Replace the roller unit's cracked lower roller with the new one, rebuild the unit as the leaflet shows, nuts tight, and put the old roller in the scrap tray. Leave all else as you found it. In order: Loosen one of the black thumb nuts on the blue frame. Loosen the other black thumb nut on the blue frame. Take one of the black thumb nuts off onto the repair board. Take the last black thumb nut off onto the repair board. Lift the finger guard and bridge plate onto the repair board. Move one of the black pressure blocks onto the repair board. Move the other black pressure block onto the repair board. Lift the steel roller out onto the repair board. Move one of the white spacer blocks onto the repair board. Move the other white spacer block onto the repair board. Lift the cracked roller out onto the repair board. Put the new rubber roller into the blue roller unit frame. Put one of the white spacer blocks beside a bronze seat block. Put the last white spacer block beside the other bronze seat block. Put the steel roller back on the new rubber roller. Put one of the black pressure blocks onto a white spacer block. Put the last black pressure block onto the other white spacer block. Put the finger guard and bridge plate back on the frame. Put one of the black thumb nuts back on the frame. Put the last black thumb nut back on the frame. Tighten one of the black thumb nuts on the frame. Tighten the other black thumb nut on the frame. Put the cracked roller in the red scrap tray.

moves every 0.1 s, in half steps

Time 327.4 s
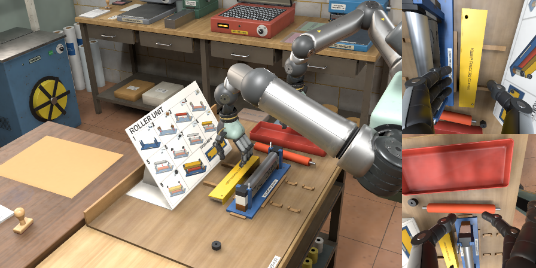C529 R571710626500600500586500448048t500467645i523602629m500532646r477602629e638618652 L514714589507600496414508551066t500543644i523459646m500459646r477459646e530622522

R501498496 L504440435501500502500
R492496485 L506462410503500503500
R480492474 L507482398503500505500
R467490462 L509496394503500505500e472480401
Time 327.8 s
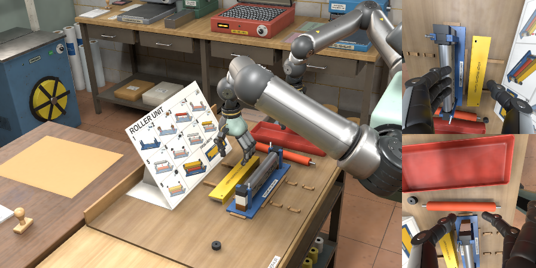C529 R569710624500600500586500448048t500467645i523602629m500532646r477602629e635618651 L515705573504600498414505551066t500543644i523459646m500459646r477459646e524614502

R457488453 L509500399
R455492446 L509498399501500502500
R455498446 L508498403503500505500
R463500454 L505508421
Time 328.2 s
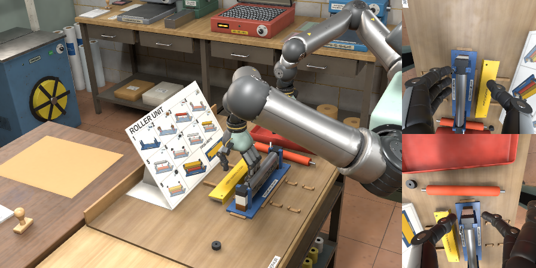C529 R560709615500600500586500448048t500467645i523602629m500532646r477602629e623616646 L516705554501600500414501551066t500543644i523459646m500459646r477459646e519611480

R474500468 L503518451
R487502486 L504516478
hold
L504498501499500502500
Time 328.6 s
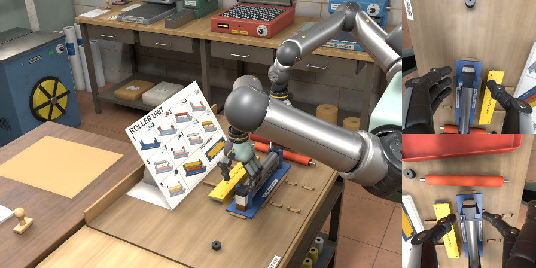C529 R555709610500600500586500448048t500467645i523602629m500532646r477602629e618616643 L516709544501600500414501551066t500543644i523459646m500459646r477459646e518613474

hold
L502498499
hold
Lt500503501i500493501m500497501r500493501
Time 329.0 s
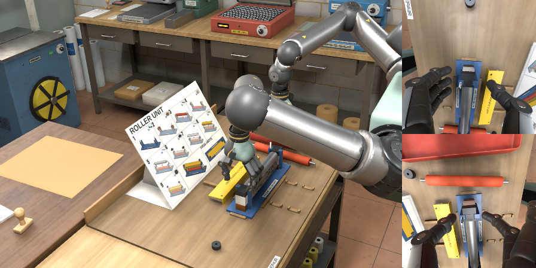C529 R555709610500600500586500448048t500467645i523602629m500532646r477602629e618616643 L516708545500600500414500551066t500543644i523459646m500459646r477459646e518613474

Lt500513503i500474500m500487502r500479501
R502498499 Lt500524503i500458495m500476502r500458495
Lt500527500i500454488m500472499r500450485
Lt500519499i500465485m500479498r500459482
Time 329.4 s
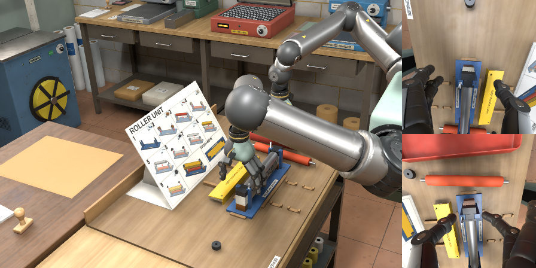C529 R555709610500600500586500448048t500467645i523602629m500532646r477602629e618616643 L516708545500600500414500551107t500563648i523421644m500438649r477422644e518613474

Lt500513497i500482490r500478487
Li500488491m500495499r500490492
Li500492494r500496497
Lt500501499m500501500r500497498
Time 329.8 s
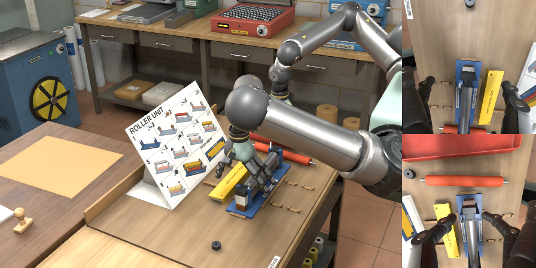C529 R555709610500600500586500448048t500467645i523602629m500532646r477602629e618616643 L516708545500600500414500551126t500574645i523400631m500426647r477399630e518613474

R501506496 L502506499t500496500m500505500
R501514496 L504514501t500492500m500508500
R501520496e487504494 L506522502t500490500m500510500
R501522496e487506494 L505522504t500490500m500511500
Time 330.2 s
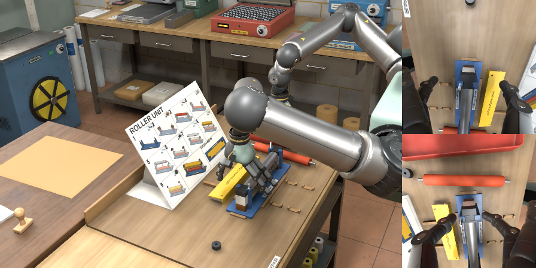C529 R555712609500600500586500448048t500467645i523602629m500532646r477602629e617617643 L517711545500600500414500551115t500567645i523397629m500434647r477397629e517614475

R501520496 L504520501t500491500m500511500
R501518496 L502518499t500493500m500511500
R501514498 L502516499t500494500m500511500
R501512498 L502514499t500494499m500511500
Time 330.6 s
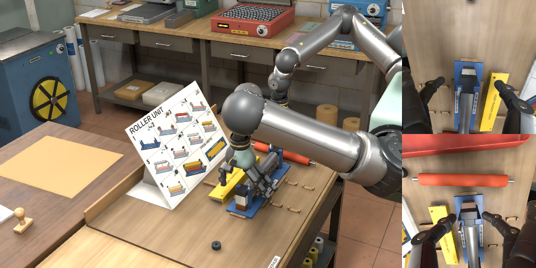C529 R555716609500600500586500448048t500467645i523602629m500532646r477602629e616619643 L517715545500600500414500551096t500559646i523397629m500446647r477397629e516617476

R501510498 L502512499t500493499m500511500
R502510501 L502510499t500493499m500511500
R502508501 L502508499t500492500m500511500e500500506
R502506499 L502506499t500491500m500511500
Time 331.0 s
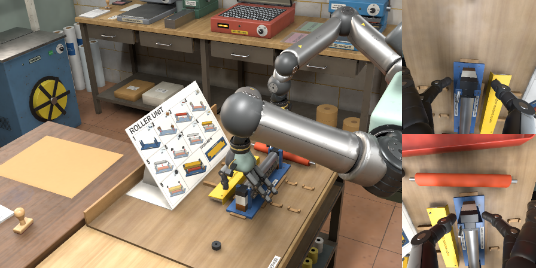C529 R554718609500600500586500448048t500467645i523602629m500532646r477602629e615620644 L517718545500600500414500551073t500551645i523397629m500460647r477397629e516618477

R502504499 Lt500491500m500505500
Lt500491500m500505500
Lt500491500
Lt500491500
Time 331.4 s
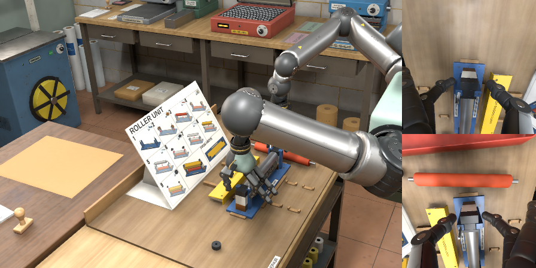C529 R554719609500600500586500448048t500467645i523602629m500532646r477602629e615620644 L517719545500600500414500551059t500543645i523397629m500466647r477397629e516618477

Lt500499500m500504499
Lt500491498i500502502m500516496r500502502
Lt500498500i500501500m500500499r500501500
Lt500498500m500499500
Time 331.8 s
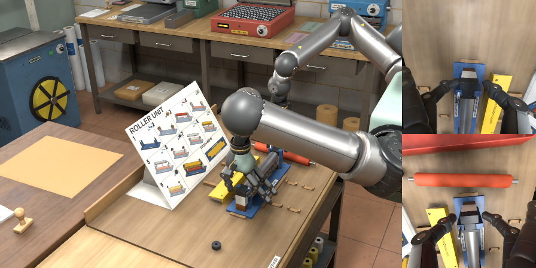C529 R554719609500600500586500448048t500467645i523602629m500532646r477602629e615620644 L517719545500600500414500551041t500535644i523398630m500476645r477398630e516618477

Lt500499501i500499499m500492502r500499499
Lt500498500i500496496r500496496
Li500496496r500496496
Lr500496496
L502500501i500498498r500498498
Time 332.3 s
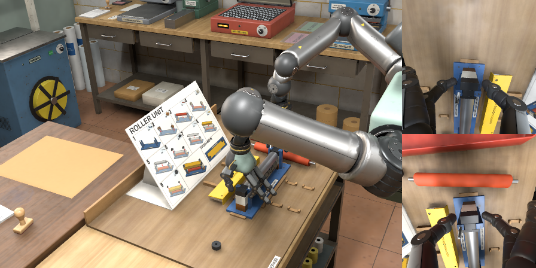C529 R554719609500600500586500448048t500467645i523602629m500532646r477602629e615620644 L517719545500600500414500551048t500534645i523400632m500469647r477401632e516618477

hold
Li500498498
hold
L502498499
Lr500497498
Rt500502500m500498500 Lt500497500i500495496m500503500r500496496
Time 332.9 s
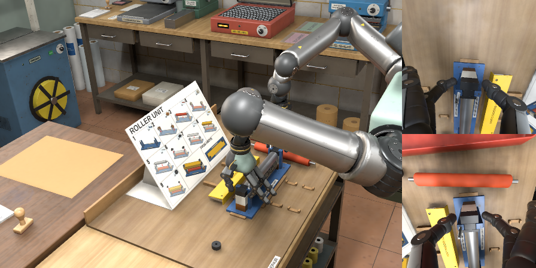C529 R554719609500600500586500448048t500467645i523602629m500532646r477602629e615620644 L517719545500600500414500551047t500534645i523402633m500469647r477401632e516618477

Rt500505500m500495500 Lt500495500m500505500
Lm500505500
Rt500504500m500496500 Lt500495500m500505500
Rt500504500m500496500 Lt500495500m500505500
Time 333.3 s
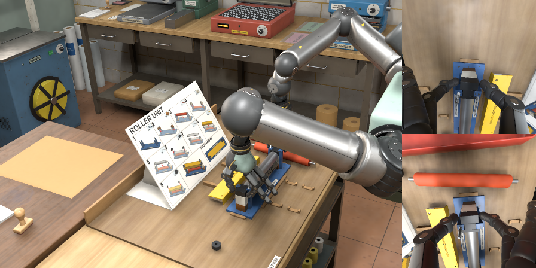C529 R554719609500600500586500448039t500471645i523602629m500527646r477602629e615620644 L517719545500600500414500551037t500529645i523399630m500474647r477398629e516618477

Rt500504500m500496500 Lt500495500m500505500
Rt500504500m500496500 Lt500495500m500505500
Rt500504500m500496500 Lt500495500m500505500
Rt500504500m500496500 Lt500490497i500500499m500516494r500502502
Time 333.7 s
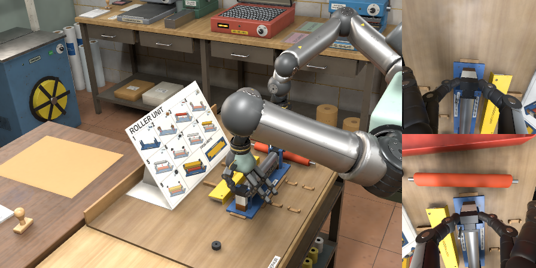C529 R554719609500600500586500448032t500474645i523602629m500524647r477602629e615620644 L517719545500600500414500551030t500526645i523399630m500477647r477397629e516618477

Rt500503499m500494498 Lt500477491i500502502m500535483r500504503
Rt500517494i500496503m500474489r500496503 Lt500466483i500505504m500548468r500506505
Rt500529486i500494505m500458476r500494505 Lt500466482i500507505m500548468r500506505
Rt500534483i500494505m500452470r500494505 Lt500466482i500507505m500549467r500506505
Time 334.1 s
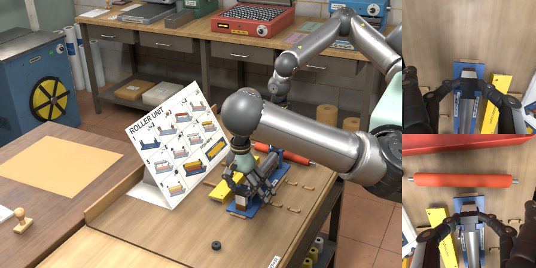C529 R554719609500600500586500448027t500477644i523598633m500522645r477598633e615620644 L517719545500600500414500551026t500523644i523406636m500479646r477403634e516618477

Ri500494505m500453470r500494505 Li500507505m500549468r500506505
R502494499t500533483i500494505r500494505 L502494499t500467483i500507504r500507504
R502482499i500493505r500493505 L502482499i500507504r500507504
R504472499i500493504r500493504 L502472501i500507504m500549467r500507504
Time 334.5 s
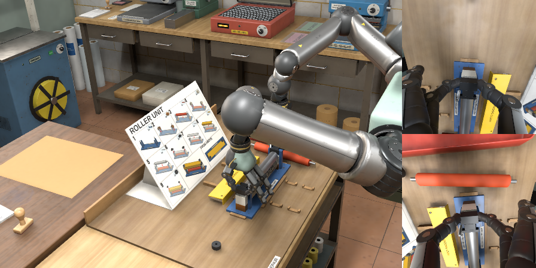C529 R554718609500600500586500448027t500477644i523592637m500522645r477592637e615620644 L517718545500600500414500551026t500523644i523413640m500479646r477411639e516617477

R504468499i500493504r500493504 L502470501i500507504r500507504
R504464499i500493504r500493504 L500466500
R507454498i500493504r500493504e509472490 L498458501i500505502r500506503
R504444499i500493504r500493504e512454480 L494446500r500506503
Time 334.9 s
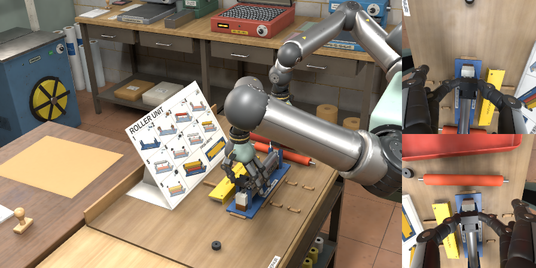C529 R555710609500600500586500448027t500477644i523584642m500522645r477584642e618615643 L517710546500600500414500551026t500523644i523420644m500479646r477417642e518613475

R493434509500504500500e511452476 L494432490
R476440527501510498500e502466478 L490436470i500501501
R454466554501520498500 L476462437
R435490571502526501500 L462488413
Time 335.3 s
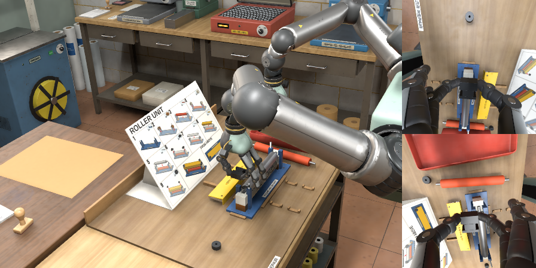C529 R548698617500600500580500439027t500477644i523579645m500522645r477579645e618608638 L513698537500600500414500551026t500523644i523421645m500479646r477422645e521609467

R427502575502530501500 L458502405e505512421
R429510576502530501500 L461516408e506518427
R438528568500528500500 L468538421e500530442
R452552553502520501500 L475564441e490540462
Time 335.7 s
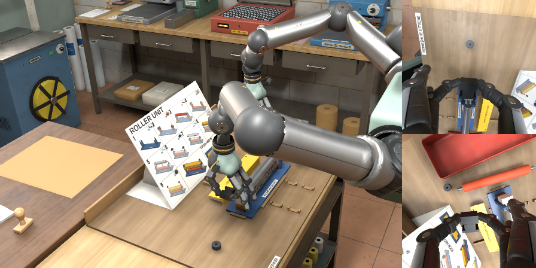C529 R535701631501600500567499426027t500477644i523579645m500522645r477579645e608613635 L505703520500600500414500551026t500523644i523422645m500479646r477422645e522613450

R472580534501510502500 L486586467e481544486
R489598518 L495594488e477542508
R500602508 L502590499
R504588501 L504574499
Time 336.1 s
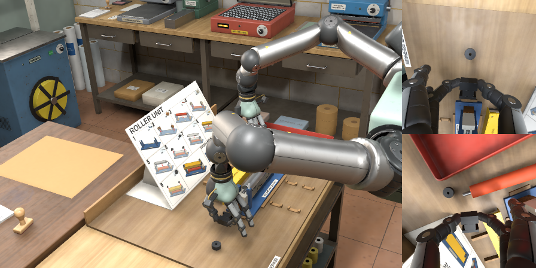C529 R530723636501600500563500423027t500477644i523579645m500522645r477579645e602624636 L502724516500600500414500551026t500523644i523422645m500479646r477422645e517622449

R505564497 L502556499e482544505
R505546497 L502542499e484542504
R503532497 L502530499
R502526499 L502522499500500500500
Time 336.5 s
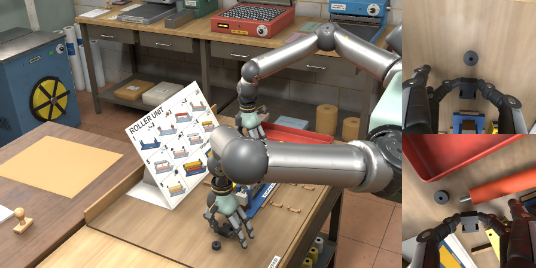C529 R531732636500600500563500423027t500477644i523579645m500522645r477584643e601631638 L502733516500600500414500551026t500523644i523422645m500479646r477422645e515630450

R502524499 L502518501
R502524499 L501512502
Ri500499500r500493504
R500508500506502502500
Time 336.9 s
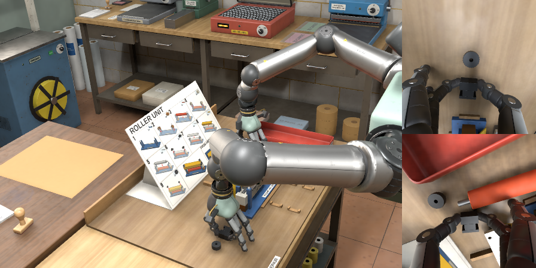C529 R531736636501600499564498423027t500477644i523578645m500522645r477590639e600633638 L502736516500600500414500551026t500523644i523422645m500479646r477422645e514631451

L502498499
Ri500499500r500493504
R502498501500500500500
hold
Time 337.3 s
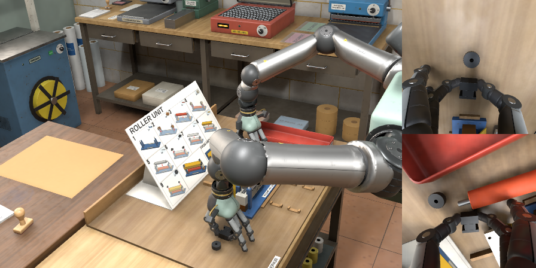C529 R531736636501600498564498423027t500477644i523577645m500522645r477590639e600633638 L502736516500600500414500551026t500523644i523422645m500479646r477422645e514631450

hold
hold
hold
R502498501500500500500
hold
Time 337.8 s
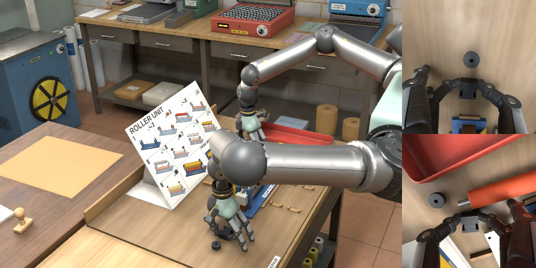C529 R531736636502600498564498424027t500477644i523577645m500522645r477589639e600633638 L502736516500600500414500551026t500523644i523422645m500479646r477422645e514631450

Rr500493504
hold
Rt500521492m500468486r500496502 Lt500479492m500533484
R500500500503502503500t500504499m500494499r500499500 Lt500496499m500507499
R499502502505504504500t500499500m500500501r500501500 Lt500501500m500500501
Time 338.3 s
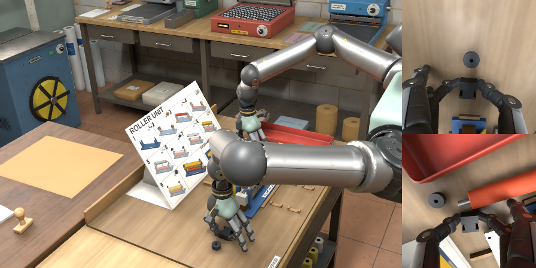C529 R531736636501600499564498423028t500477644i523577645m500523646r477590639e600633638 L502736516500600500414500551028t500523644i523422645m500478646r477422645e514631450

R499500502m500500499r500499501 Lm500500499
Rt500499500 Lt500501500m500500499
R501500498t500499500m500500499r500498501 Lm500500499
Rt500496500m500503500r500497502 Lt500504500m500497500
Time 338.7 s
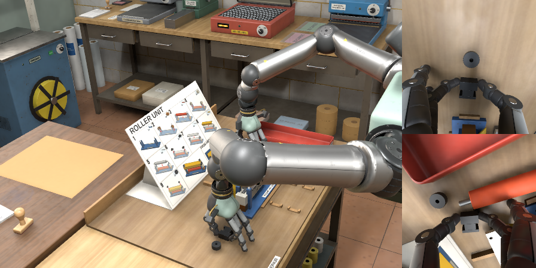C529 R531736636500600500563500423032t500475644i523577645m500524646r477592637e600633638 L502736516500600500414500551032t500525644i523422645m500476647r477422645e514631450

Rt500492500i500511494m500507500r500502498 Lt500509500i500489494m500492500r500489494
Rt500491500i500514493m500508500r500505496 Lt500510500i500483490m500491500r500483491
Rt500494501i500518490m500505501r500506496 Lt500506501i500483489m500494500r500484490
Ri500515490r500508494 Li500485489m500498500r500486490
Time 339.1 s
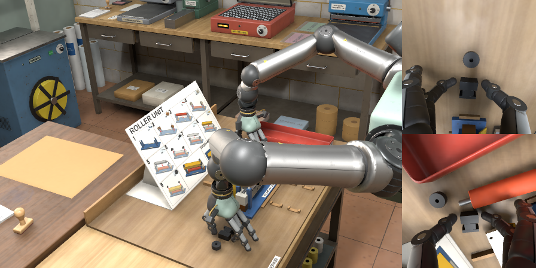C529 R531736636500600500563500423046t500467644i523590639m500531646r477597634e600633638 L502736516500600500414500551048t500534644i523408638m500468647r477406637e514631450

Ri500511491 Li500490492r500494495
Ri500507494 Lr500491492
Ri500505496 Lr500492493
R504494499r500502498 L502488501i500498498r500494495
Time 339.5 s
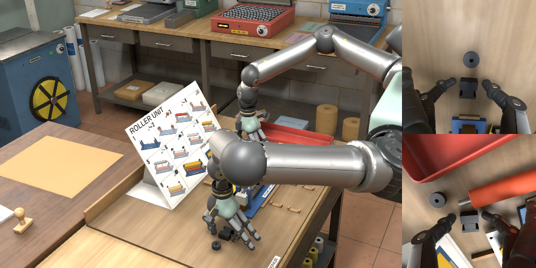C529 R531736636500600500563500422048t500466645i523602630m500532647r477601631e600633638 L502736516500600500414500551049t500534645i523399630m500468647r477401632e514631450

R504482499 L502466501r500497497
R504464501 L502440501i500499499r500497497
R506448502 L504414501r500499499
R505436504 L507400506
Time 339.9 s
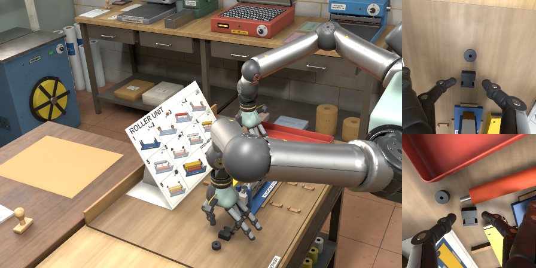C529 R531729636500600500563500422048t500466645i523603629m500532647r477601631e601629638 L502724516500600500414500551049t500534645i523398629m500468647r477398629e516627448

R509428505 L514396523e517446515
R516430502 L527414545e517432542
R530438498500496500500 L539446569e508442567
R546450492500490500500 L548474588e498464582
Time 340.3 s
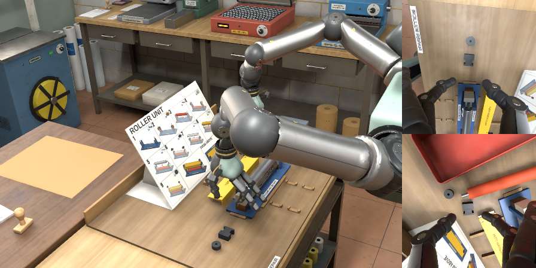C529 R533716636500600501563501423048t500466645i523603629m500532647r477601631e607621638 L506707522500600500414500551049t500534645i523397629m500468647r477397629e520614455

R562472486500484500500 L552492595e493482593
R571488482500480500500 L556498597e496490598
R574494481498480499500 L556500597e500494598
R576496480499480498500 L556500597e504496599
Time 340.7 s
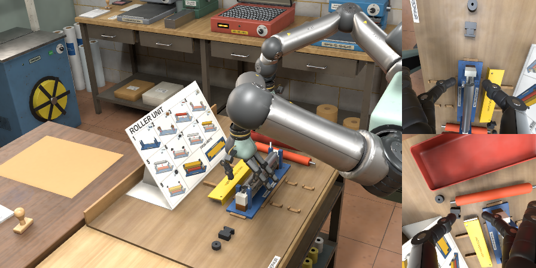C529 R548711633499600500574501432048t500466645i523603629m500532647r477601631e619617644 L519706546500600499414500551049t500534645i523397629m500468647r477398629e519611475

R576496480501480498500 L556500597e510498598
R574496479500482500500 L554498596
R570496480500484500500 L553498594
R561496482498484499500e542496512 L549498584
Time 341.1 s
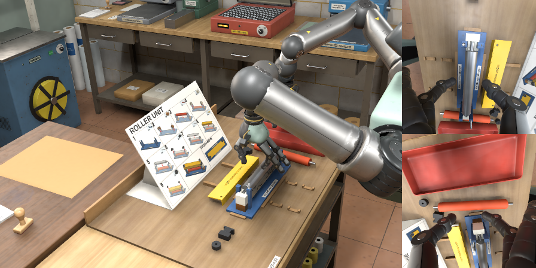C529 R564710629499600501582501443048t500466645i523603629m500532647r477601631e632616649 L530705567500600499414500551049t500534645i523397629m500468647r477398629e523610496

R547498486499488498500 L540500565
R530496490501492498500 L525500544
R512498493 L509500519
hold
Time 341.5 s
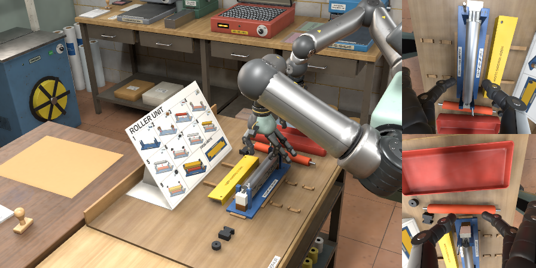C529 R571710627500600501586500449048t500466645i523603629m500532647r477601631e637615650 L537706578500600499414500551049t500534645i523397629m500468647r477398629e527611507

hold
hold
L503498497
hold
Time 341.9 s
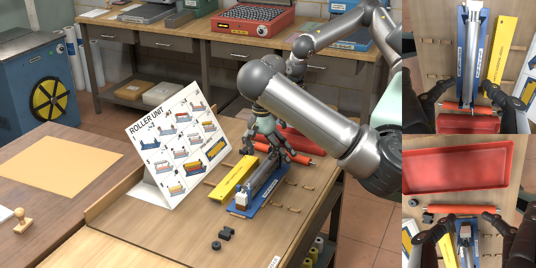C529 R571710627500600501586500449048t500466645i523603629m500532647r477601631e637615650 L536706577500600500414500551049t500534645i523397629m500468647r477398629e527611507

Lt500504501i500503502m500496501r500503502
R501498496 Lt500516503i500511508m500484503r500511508
Lt500529503i500520514m500469502r500520513
Lt500534500i500524515m500466500r500524514
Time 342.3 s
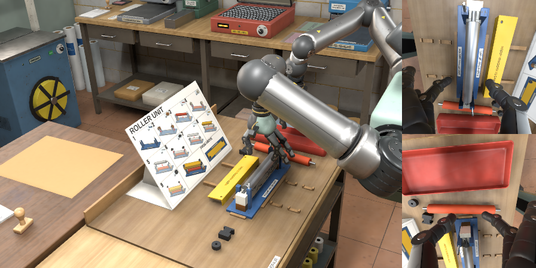C529 R571710627500600501586500449048t500466645i523603629m500532647r477601631e637615650 L536706577500600500414500551075t500546648i523406636m500454650r477407636e527611507

Lt500529497i500520511m500477498r500519511
Lt500519496i500512506m500485497r500511506
hold
hold
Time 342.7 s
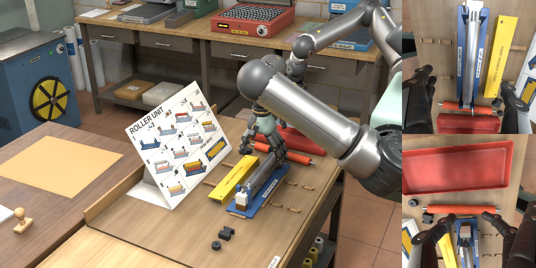C529 R571710627500600501586500449048t500466645i523603629m500532647r477601631e637615650 L536706577500600500414500551126t500573646i523425646m500428647r477425647e527611507

L501508498t500501499i500502500m500499499r500502500
L501520498t500497500i500505500m500504500r500505500
L499526498t500493500i500508500m500508500r500508500
L499524496t500491500i500510500m500510500r500510500
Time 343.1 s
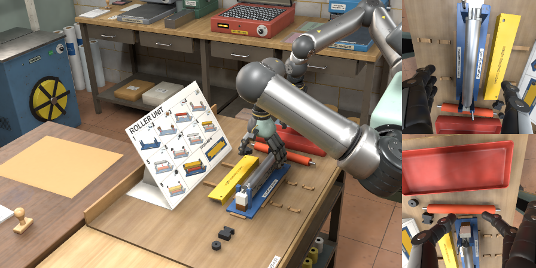C529 R571710627500600501586500449048t500466645i523603629m500532647r477601631e637615650 L536709577500600500414500551123t500571646i523431647m500431647r477431647e526614507

L501524496t500490499i500510499m500511499r500510499
L501524496t500491499i500511499m500510499r500511499
L501526498t500493500i500511500m500510500r500510500
L499524498t500494500i500511500m500510500r500511500
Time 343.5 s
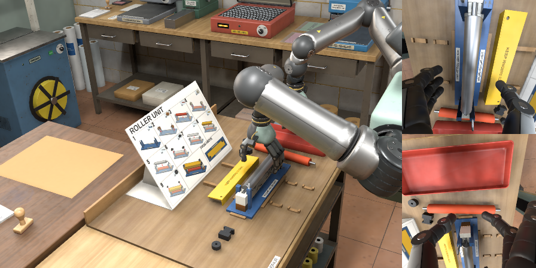C529 R571710627500600501586500449048t500466645i523603629m500532647r477601631e637615650 L536715577500600500414500551099t500561645i523444646m500444646r477444646e525617509

L499524496t500494499i500511500m500511500r500511500
L499522496t500493499i500511500m500512500r500512500e498508506
L501516496t500492499i500512500m500512500r500512500
L501510496t500491500i500512500m500512500r500512500
